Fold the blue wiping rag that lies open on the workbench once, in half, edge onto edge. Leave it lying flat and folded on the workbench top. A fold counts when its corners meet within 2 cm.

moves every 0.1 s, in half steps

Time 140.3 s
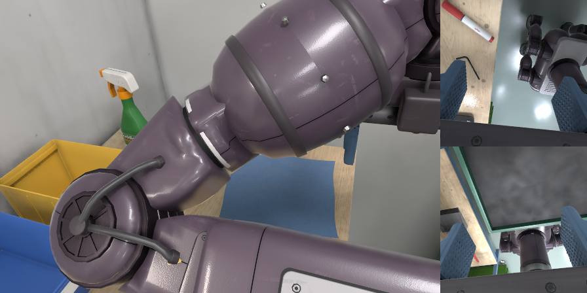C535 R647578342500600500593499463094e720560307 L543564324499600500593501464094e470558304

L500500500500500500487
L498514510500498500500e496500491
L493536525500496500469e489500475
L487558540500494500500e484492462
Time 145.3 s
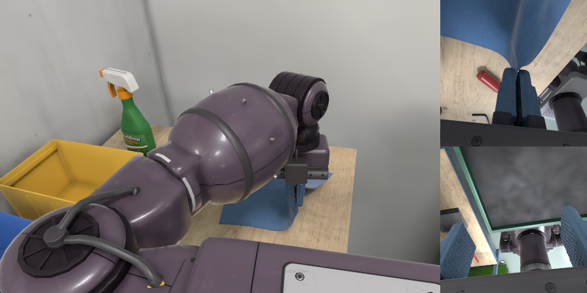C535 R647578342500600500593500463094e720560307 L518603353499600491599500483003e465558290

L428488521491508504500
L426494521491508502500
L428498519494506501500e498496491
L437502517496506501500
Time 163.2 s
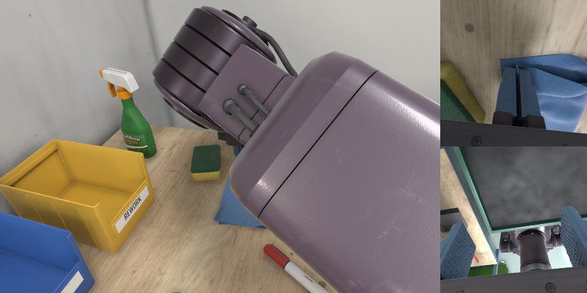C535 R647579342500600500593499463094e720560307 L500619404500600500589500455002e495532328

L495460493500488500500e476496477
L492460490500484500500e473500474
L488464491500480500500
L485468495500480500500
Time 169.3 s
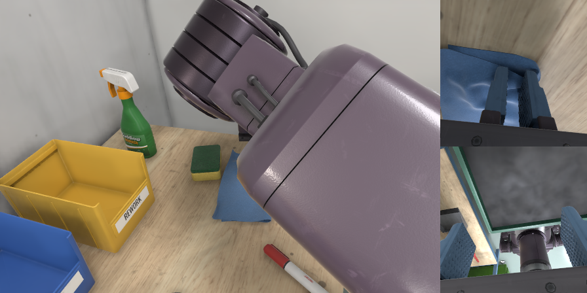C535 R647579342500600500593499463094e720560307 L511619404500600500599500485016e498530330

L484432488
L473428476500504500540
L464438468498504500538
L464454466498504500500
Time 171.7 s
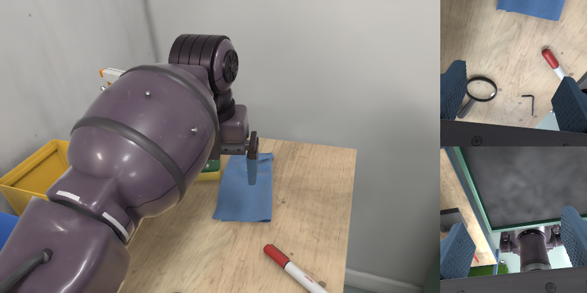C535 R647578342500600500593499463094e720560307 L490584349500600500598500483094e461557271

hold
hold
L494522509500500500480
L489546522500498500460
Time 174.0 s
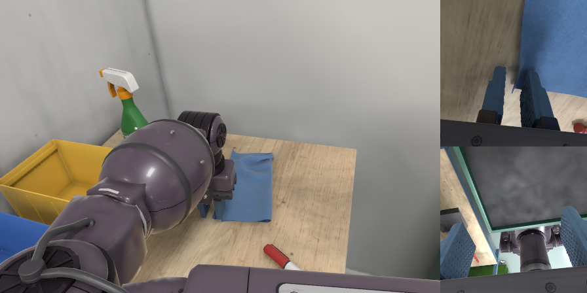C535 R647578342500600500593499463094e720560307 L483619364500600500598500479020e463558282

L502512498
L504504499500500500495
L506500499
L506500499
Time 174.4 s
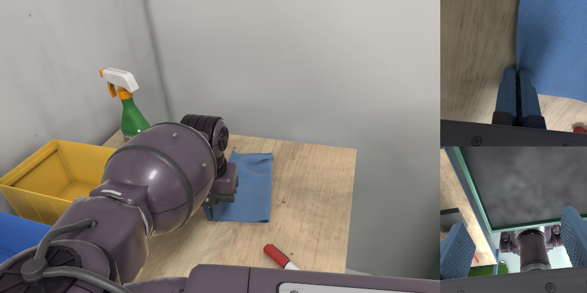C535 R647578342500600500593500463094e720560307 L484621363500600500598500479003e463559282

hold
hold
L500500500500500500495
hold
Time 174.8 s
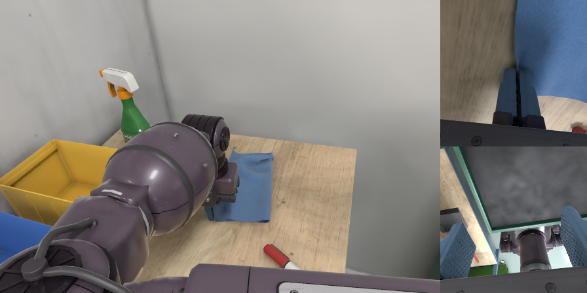C535 R647578342500600500593499463094e720560307 L484621363500600500598500479002e463559282

L502500500
hold
hold
hold
L504488501500498500500
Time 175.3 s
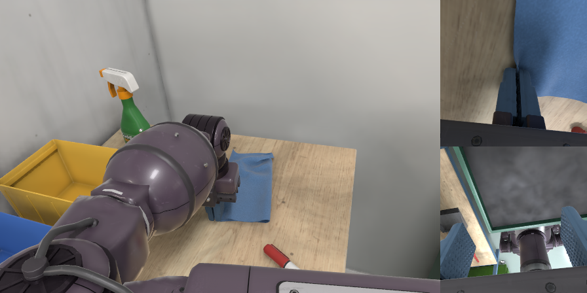C535 R647578342500600500593499463094e720560307 L485621363500600500598500479002e463559282

L510474502500496500500
L518466504500496500500
L522472505500496500500
L516494501500496500500
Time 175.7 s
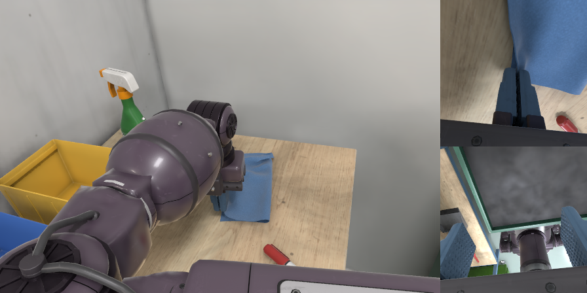C535 R647578342500600500593499463094e720560307 L488615364500600500598500482002e463558283

L505520495500496500500
L493530492500496500500
L489526494500498500514
L492516498500500500510
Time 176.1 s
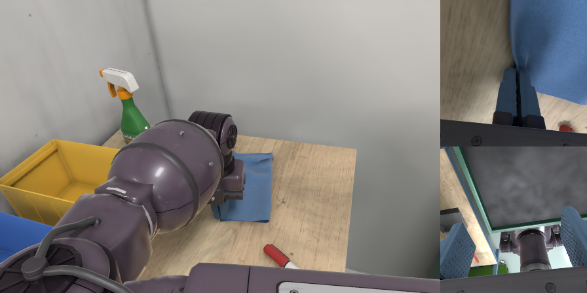C535 R647578342500600500593499463094e720560307 L487620363500600500599500484002e463559282

L494506499
hold
hold
hold
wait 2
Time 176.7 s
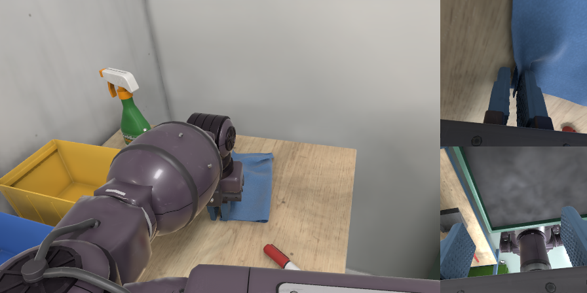C535 R647578342500600500593499463094e720560307 L487620363500600500599500484012e463559282

L500478500500500500512e499492496
L500454498500500500538e499490494
L504432493e498492489
L505422487500500500540e496496481
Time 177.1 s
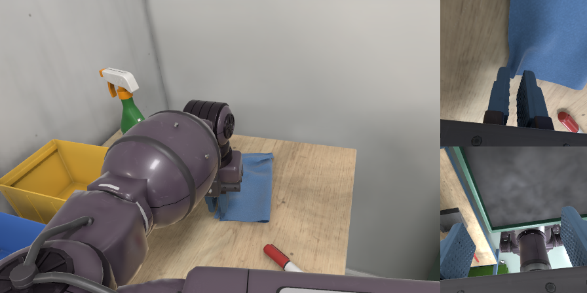C535 R647579342500600500593499463094e720560307 L487612362500600500599500484019e463558281

L506412481500500498540e496494479
L506412471500500498540
L508418461498500500540
L511426457498500500532
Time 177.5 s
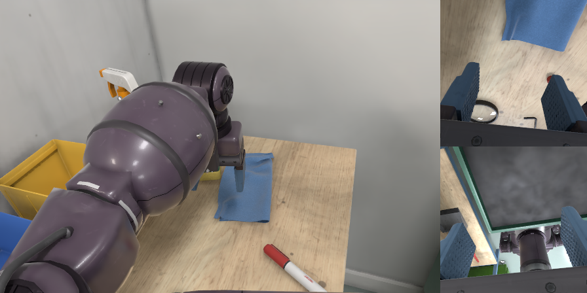C535 R647579342500600500593499463094e721560307 L488594357500600501599500484077e462557275

L510440455
L508456461
L505478477
hold
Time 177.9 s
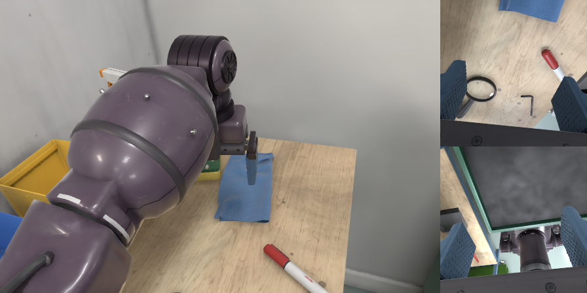C535 R647578342500600500593500463094e720560307 L489584349500600500599500484094e461559271

L500500498
L500500500
hold
hold
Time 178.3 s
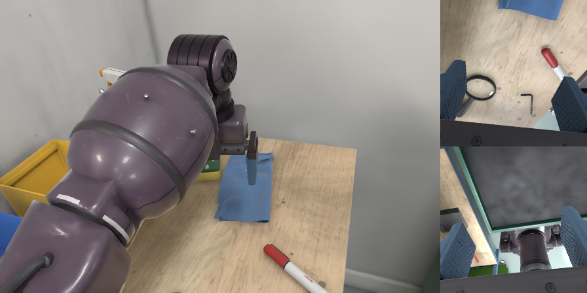C535 R647578342500600500593500463094e720560307 L490584349500600500599500484094e461559271

hold
hold
hold
hold
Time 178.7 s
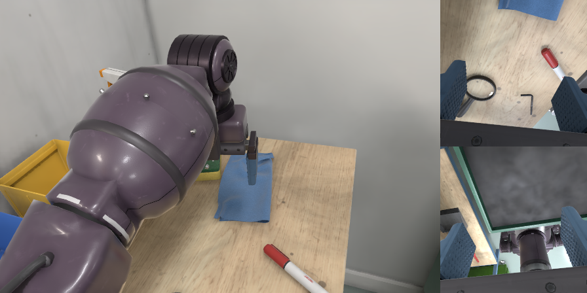C535 R647578342500600500593499463094e720560307 L490584349500600500599500484094e461559271

done
